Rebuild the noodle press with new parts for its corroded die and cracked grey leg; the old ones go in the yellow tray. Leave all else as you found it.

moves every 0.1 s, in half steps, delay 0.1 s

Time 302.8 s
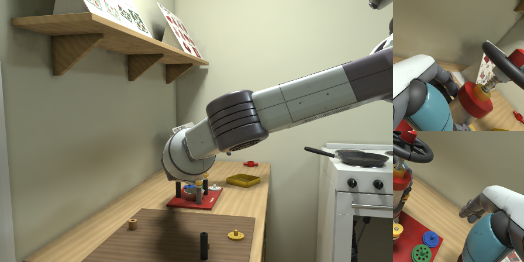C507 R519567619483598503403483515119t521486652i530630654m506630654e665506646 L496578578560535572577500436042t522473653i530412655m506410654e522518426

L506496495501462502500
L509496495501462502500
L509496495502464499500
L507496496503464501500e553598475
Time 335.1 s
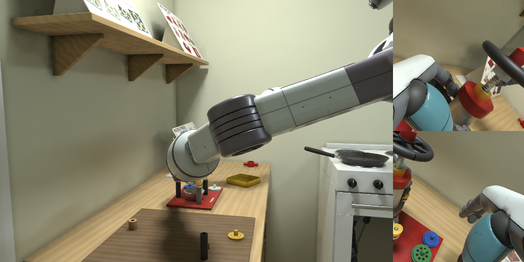C507 R519567619483598503403483516119t521486652i530630654m506630654e665506646 L496578579552535578583500444042t521475653i530413654m505412655e524523420

L511498495502462499500
L512498496502464499500
L512498496503464501500e553598477
L512498496503462501500e559598488
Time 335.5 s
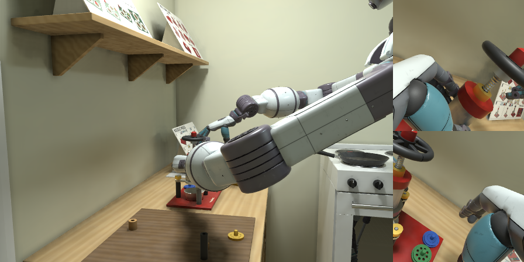C507 R519567619483598503403483515119t521486652i530630654m506630654e665506646 L496578578530535589595500468042t521475653i530413654m505412655e532540413

L513496498502462499500e562598498
L513496498502462499500e561592509
L513496500503462501500e559584519
L512496501503462501500
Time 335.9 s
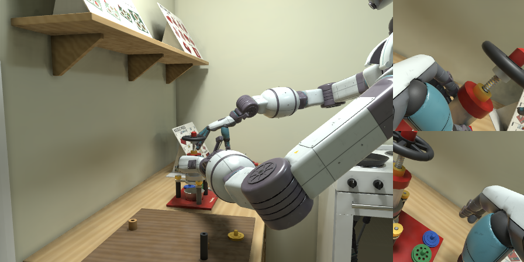C507 R519567619483598503403483516119t521486652i530630654m506630654e665506646 L496578578505535594600500495042t521475653i530413654m505412655e544558414

L512496501503462501500
L512494501501462502500
L513494503501462502500e546550551
L513494503501462502500e542544555
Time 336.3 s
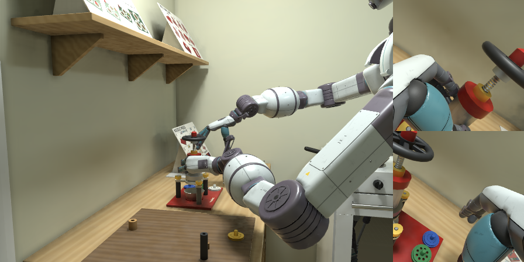C507 R519567619483598503403483516119t521486652i530630654m506630654e665506646 L497578578482535592598500519042t521475653i530413654m505412655e552568420

L513494503502462499500e543540561
L512494505502460499500e544538568
L510494506501460502500e540530574
L510494506501462502500e538526575
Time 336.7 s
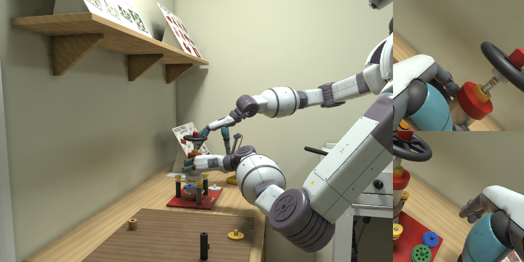C507 R519567619483598503403483516119t521486652i530630654m506630654e665506646 L498577578458534584589500545042t519475653i530413654m505412655e561576432

L510494506500462500500e537520578
L510494506500462500500t506467491i499523494m501514495e535514581
L508494507500460500500e534508584
L508494507501460502500e533502586
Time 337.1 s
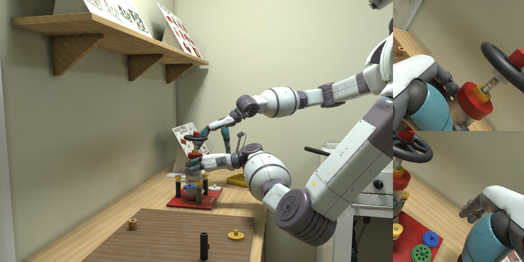C507 R519567619483598503403483516119t521486652i530630654m506630654e665506646 L498577578434535567572500570042t520475653i529413654m505412655e570581451

L507494510501462502500e530496586
L507494510500462500500e525490584
L508492507500466500500e509480574
L507492505500472500500t507466491e492472558
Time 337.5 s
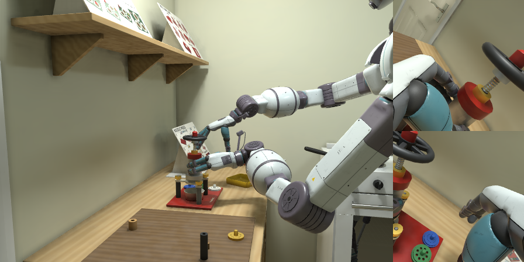C507 R519567619483598503403483516119t521486652i530630654m506630654e665506646 L498577578419534548551501586042t520475653i529413655m505412655e574579467

L505492504502480499500e486472543
L503494505502486499500e489478531
L504492503500492500500e492486520
L504492503
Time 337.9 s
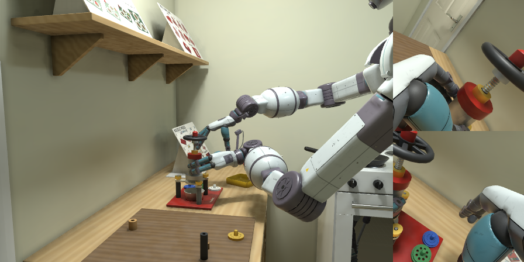C507 R519567619483598503403483516119t521486652i530630654m506630654e665506646 L498577579414534539541500591042t520475653i529413655m505412655e572575473

hold
hold
hold
Lt509458486i500528490m501517494
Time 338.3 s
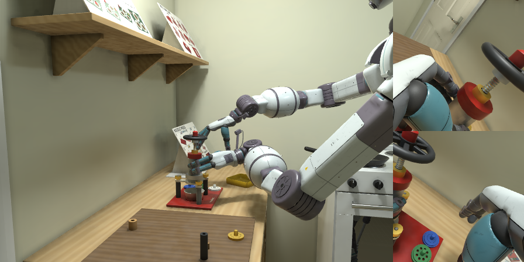C507 R519567619483598503403483516119t521486652i530630654m506630654e665506646 L499577579414534538541501591042t520475653i529413655m505412655e572575474

L502494499t509456485i500529490e488494499
L502492499i500530490m501517494e480488497
Lt508455485e479486498
L500492500e481486498
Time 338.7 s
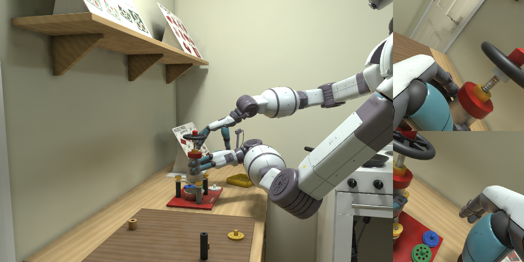C507 R519567619483598503403483516119t521486652i530630654m506630654e665506646 L499576579414534538541501591042t522475653i529414654m506413654e569573473

L502494499e481486498
L501492497e480486497
L501492497e481486498
L501490497e486490498
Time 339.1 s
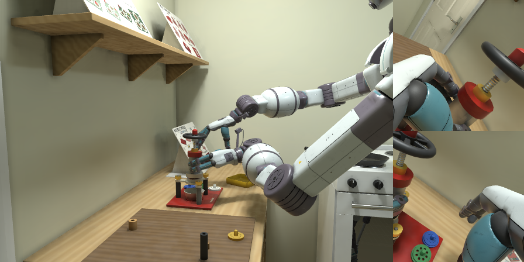C507 R519567619483598503403483516119t521486652i530630654m506630654e665506646 L499576579414534538541501591042t522475653i529414654m506413654e565570473

Le491492500
L502490499
hold
L502492499
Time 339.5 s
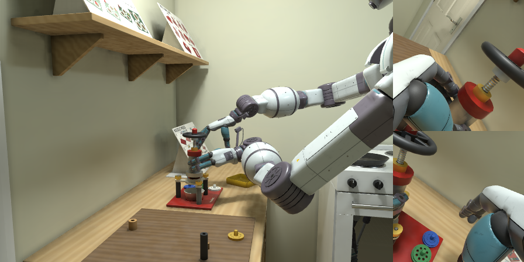C507 R519567619483598503403483516119t521486652i530630654m506630654e665506646 L498574579414534538541501591042t522475653i529414654m506413654e564569473

hold
hold
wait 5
L504496498
hold
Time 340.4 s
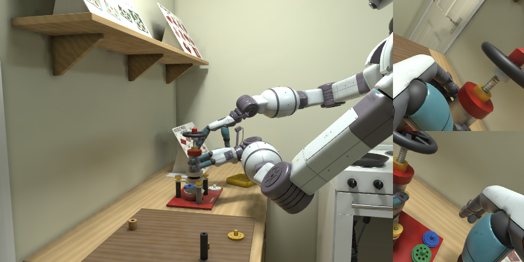C507 R519567619483598503403483516119t521486652i530630654m506630654e665506646 L498574579414534538541501591042t522475653i529414654m506413654e564569473

hold
hold
L502492499500502500500
L503490496500506500500e507512487
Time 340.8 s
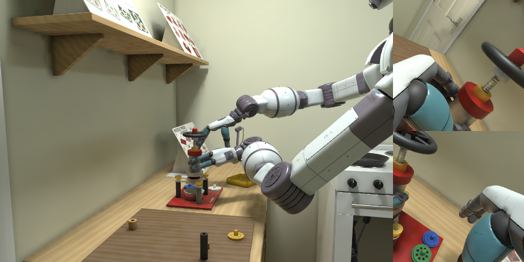C507 R519567619483598503403483516119t521486652i530630654m506630654e665506646 L499574579414534538541501591042t522475653i529414654m506413654e564569473

L502488495502510499500e510518479
L502488495502514499500e506518472
L498484496501516502500
L500488496501518502500
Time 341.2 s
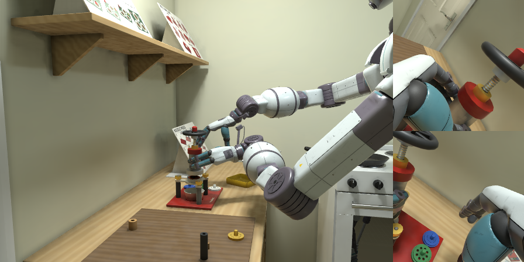C507 R519567619483598503403483516119t521486652i530630654m506630654e665506646 L499572578418535545548500588042t522475653i529414654m506413654e565572469

L500488496501520502500
L500488496500522500500
L500490496500524500500
L497490495501524502500e476496449
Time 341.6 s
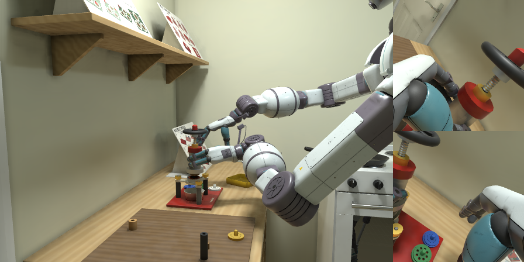C507 R519567619483598503403483516119t521486652i530630654m506630654e665506646 L499570578427534559563500578042t522475653i529414654m506413654e562573458

L496492493501522502500e476492449
L497488495500522500500e477492451
L499488494500524500500e479492450
L499490494500524500500e479492450
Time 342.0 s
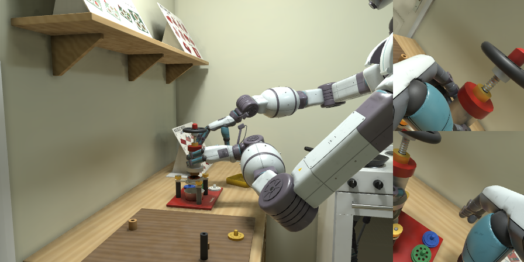C507 R519567619483598503403483516119t521486652i530630654m506630654e665506646 L498569578436534569573501568042t522475653i529414654m506413654e558572450

L497490495500524500500e479488450
L498490496502524499500e480486452
L497490495502524499500e480486452
L497490495500522500500e478484453
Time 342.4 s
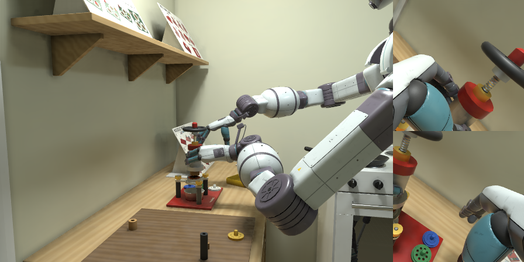C507 R519567619483598503403483516119t521486652i530630654m506630654e665506646 L498568578451534580585500552042t522476653i529414654m506414654e553569438

L496490493501522502500e479480455
L497488495501524502500e479478455
L495490496500524500500e480478456
L495492496500524500500e479476459
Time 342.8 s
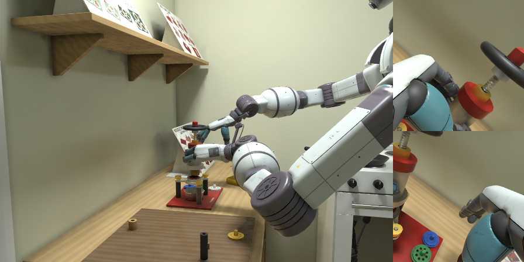C507 R519567619483598503403483516119t521486652i530630654m506630654e665506646 L498566578463534586592501540042t522476653i529414654m506414654e550566431

L495490496500524500500e477474460
L495490496500524500500e478472462
L495490496502524499500t506454484i500529490m501515495e479470464
L494488496502522499500e478468466
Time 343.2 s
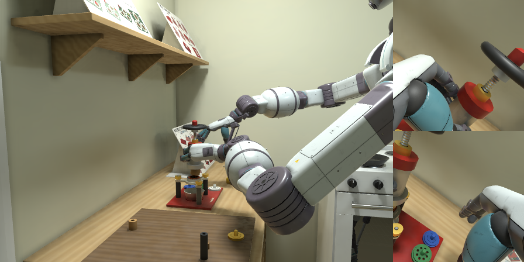C507 R519567619483598503403483516119t521486652i530630654m506630654e665506646 L498565578480534592598501521042t522476653i529414654m506413654e544559421

L494490496500520500500
L496494497500518500500
L498494496500512500500
L499492498500508500500
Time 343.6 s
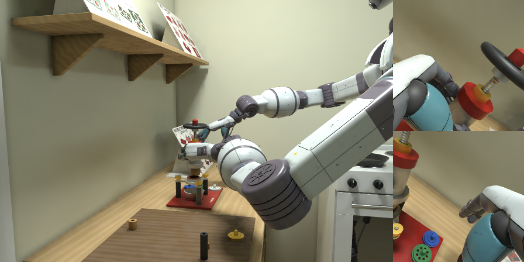C507 R519567619483598503403483516119t521486652i530630654m506630654e665506646 L497565578491534594600501509042t521475653i530414654m506413655e541555416

hold
hold
hold
hold
hold
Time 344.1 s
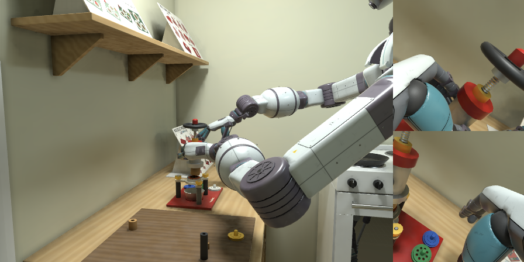C507 R519567619483598503403483516119t521486652i530630654m506630654e665506646 L497564578493534594600501507042t521475653i530414654m506413655e541554416

Rm500499500 L501496497
Ri497500500m500482500
Ri494500500m501444481
Ri493500499m502434457
Ri495500499m502451444
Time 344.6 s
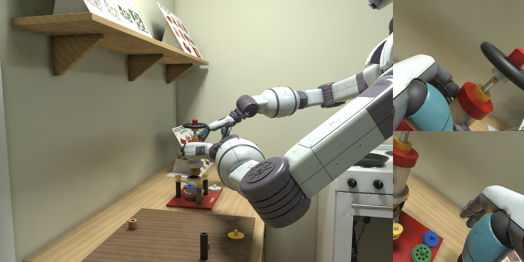C507 R519567619483598503403483516109t521486652i527629653m506603652e665506646 L497564578493534594600501507042t521475653i530414654m506413655e541554415

Rm502480460
hold
Rm500499494 Lt508455484
hold
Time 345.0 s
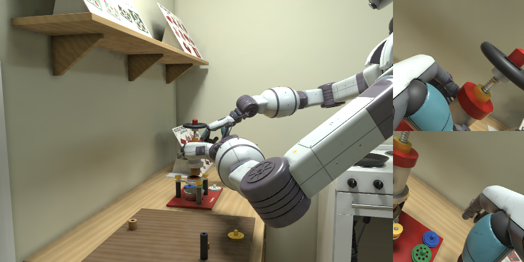C507 R519567619483598503403483516085t521486652i522629653m508554594e665506646 L497564578493534594600501507042t521475653i530414654m506413655e541554416

Rm500500499
hold
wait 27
Lt508455484
hold
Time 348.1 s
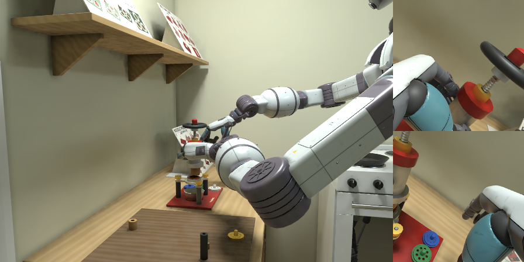C507 R519567619483598503403483516085t521486652i522629653m508554593e665506646 L497564578493534594600501507041t522475653i530414654m506413655e541554416

hold
hold
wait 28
R498500496494500501500t500502501i500498501
R495502496485500501500t500503501
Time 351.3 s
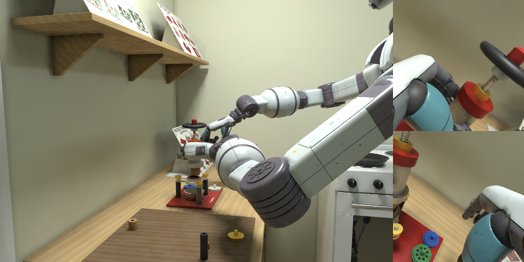C507 R519567619483598501403483516085t521486652i522629653m508554593e665506646 L497564578493534594600501507041t522475653i530414654m506413655e541554416

R493504495479500502500i500498501
R490506494474498502500i500497501
R489508492471498504500t500502501
R487506493471500504500i500501500
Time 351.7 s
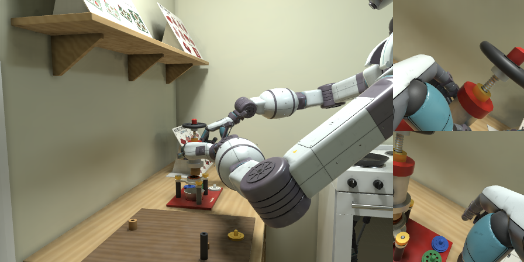C507 R517568617482597486403484517081t522489653i522626654m508554593e664507646 L497564578493534594600501507041t522475653i530414654m506413655e541554416

R489506492470500502500t500504500i500499500
R488506490470500502500t500504501i500493502
R489508492471500504500t500518503i500479504m500500497
R489510492471498504500t499501500i499500499m501500500
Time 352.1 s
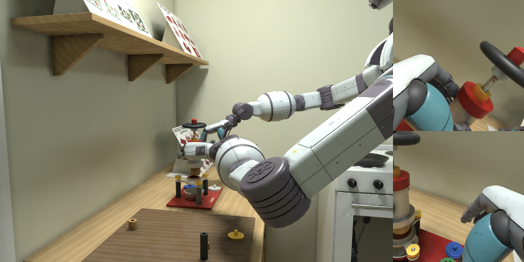C507 R514570614480591463403487521068t522497655i522616657m508555592e663510645 L497564578493534594600501507041t522475653i530414654m506413655e541554416

R491510491471498504500t500500499i500503498m500500501
R488508490471500504500t500495498i500507497
R488508490470500502500t500500499i500500499e489524492
R487508491471500504500t500503500i500497500
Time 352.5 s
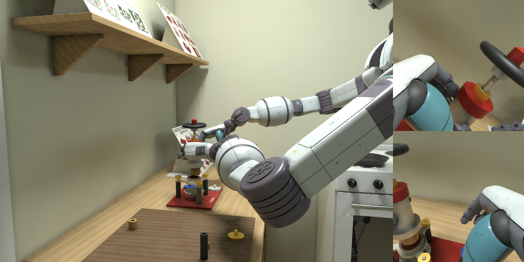C507 R511571611479580444403490523068t522498654i522617654m508554593e661515644 L497564578493534594600501507041t522475653i530414654m506413655e541554416

R488508490471500504500t500504500
R489512488470500502500t500508501i500490501m500500498
R488510490471500504500t500499500i500499500m500500499
R488510490471498504500t500501499i500498499m500500501
